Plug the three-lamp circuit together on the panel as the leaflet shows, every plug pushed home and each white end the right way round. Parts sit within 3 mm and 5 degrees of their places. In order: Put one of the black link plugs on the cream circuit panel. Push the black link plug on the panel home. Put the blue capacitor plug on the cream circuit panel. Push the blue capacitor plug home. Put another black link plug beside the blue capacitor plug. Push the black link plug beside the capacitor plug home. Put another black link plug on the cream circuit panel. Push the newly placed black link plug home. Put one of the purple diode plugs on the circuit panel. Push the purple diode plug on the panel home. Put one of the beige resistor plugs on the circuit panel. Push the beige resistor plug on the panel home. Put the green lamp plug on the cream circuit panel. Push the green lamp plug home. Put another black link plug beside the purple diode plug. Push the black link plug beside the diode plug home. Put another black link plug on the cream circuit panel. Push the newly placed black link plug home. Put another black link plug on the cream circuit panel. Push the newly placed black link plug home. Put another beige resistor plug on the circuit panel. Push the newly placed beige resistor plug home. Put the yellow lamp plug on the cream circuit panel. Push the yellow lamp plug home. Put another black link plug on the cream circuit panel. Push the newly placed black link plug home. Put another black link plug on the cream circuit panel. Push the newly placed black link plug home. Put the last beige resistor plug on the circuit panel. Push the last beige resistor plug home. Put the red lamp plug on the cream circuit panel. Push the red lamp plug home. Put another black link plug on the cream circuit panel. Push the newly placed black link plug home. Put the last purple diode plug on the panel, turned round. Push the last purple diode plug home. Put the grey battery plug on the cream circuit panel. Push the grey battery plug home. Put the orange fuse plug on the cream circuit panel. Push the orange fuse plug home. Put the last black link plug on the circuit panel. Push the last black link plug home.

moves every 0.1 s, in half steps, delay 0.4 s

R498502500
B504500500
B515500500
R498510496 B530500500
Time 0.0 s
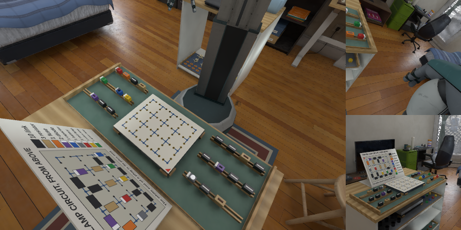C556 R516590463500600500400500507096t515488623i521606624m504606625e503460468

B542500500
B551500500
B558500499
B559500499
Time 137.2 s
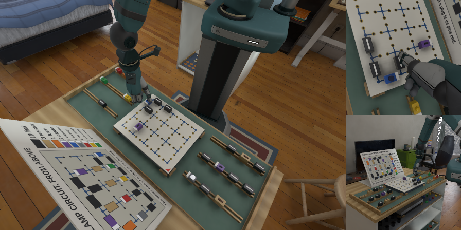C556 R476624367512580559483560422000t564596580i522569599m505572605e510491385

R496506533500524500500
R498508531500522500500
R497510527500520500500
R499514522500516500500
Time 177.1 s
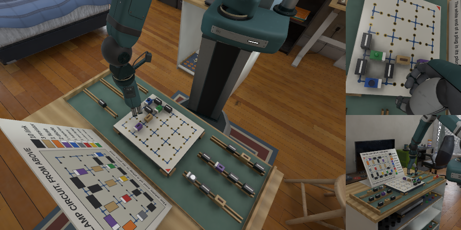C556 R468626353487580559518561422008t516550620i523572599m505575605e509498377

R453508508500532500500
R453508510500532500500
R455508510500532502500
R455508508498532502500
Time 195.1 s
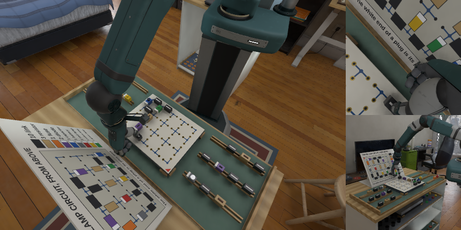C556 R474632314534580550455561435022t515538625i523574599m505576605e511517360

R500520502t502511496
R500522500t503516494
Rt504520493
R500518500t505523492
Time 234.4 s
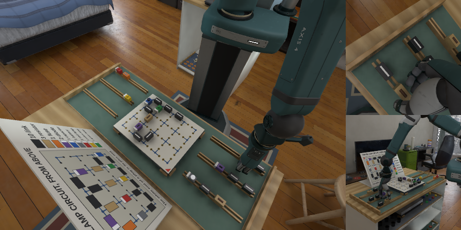C556 R575635304532580552458561432018t515545622i523577599m505578604e566503347

R502526500
R502522500
R502516500
R500512502
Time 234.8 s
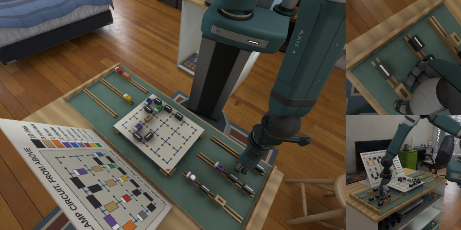C556 R575637304532579552458561433018t515545622i523577599m505578604e566504346

R500510504
hold
hold
hold
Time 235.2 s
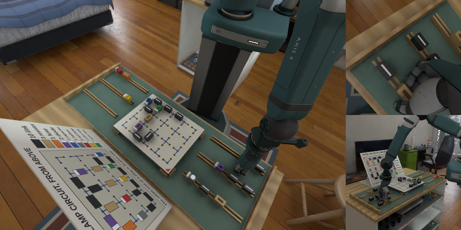C556 R576639304532580552458561432018t515545622i523577599m505578604e566506345

Rt502510496
Rt503510496
Rt503509496
Rt504509495
hold
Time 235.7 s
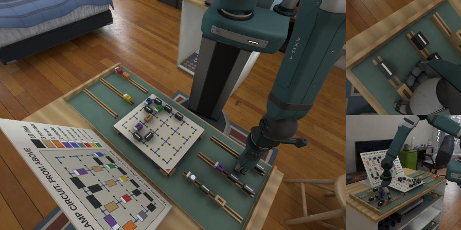C556 R576640304532580552458561432017t515545622i523577599m505578604e566506345

Rt504508496
Rm500499500
hold
Rt502507497
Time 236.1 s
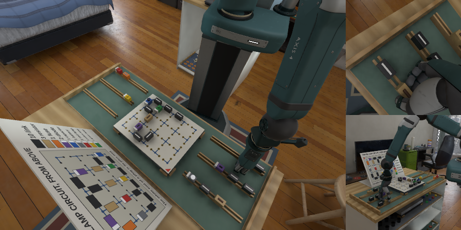C556 R576639304532580552458561432012t518552620i523578599m505579604e566506345

hold
hold
hold
hold
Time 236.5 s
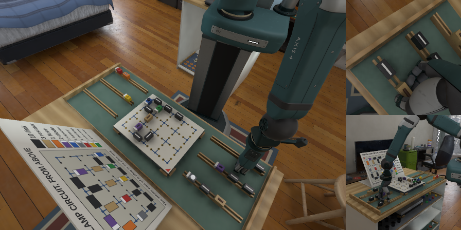C556 R576639304532580552458561432012t519552620i523578599m505579604e566506345

R500506502
R500502502
R500496500
R500490500
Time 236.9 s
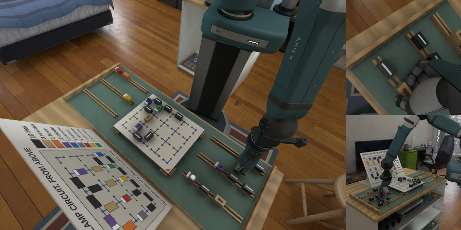C556 R576639304532580552458561432011t519552620i523578599m505579604e566506345

R502484500
R502482500
R500480500
R496478500500498500500
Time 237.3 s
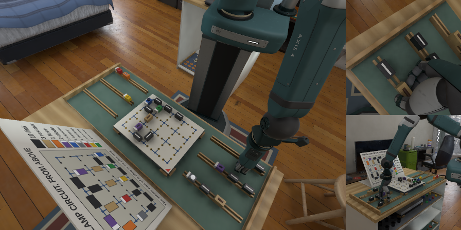C556 R576636304532580552458561432011t519552620i523579599m505579604e566504346

R492480503500496500500
R488480501500494500500
R484484502500492500500
R478488505500488500500
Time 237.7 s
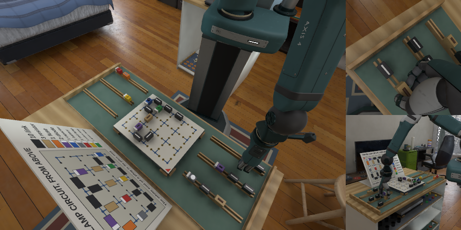C556 R575630305531580552459560432011t519552620i523579599m505579604e566499349

R473494507502484500500
R469496510502482500500
R465502512500478500500
R460506515500476500500
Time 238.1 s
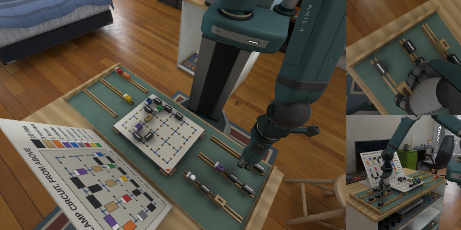C556 R572626305528580553463560429011t519552620i523579599m505579604e564496351

R454508516500474500500
R450508516500470500500
R446506517500468500500
R444506517500468500500
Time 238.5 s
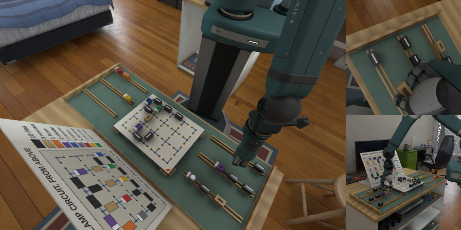C556 R564624308519580558475561425011t519552620i523579599m505579604e560494353

R446506517500468500500
R446508517500466500500
R445510515500466500500
R446510517500468500500
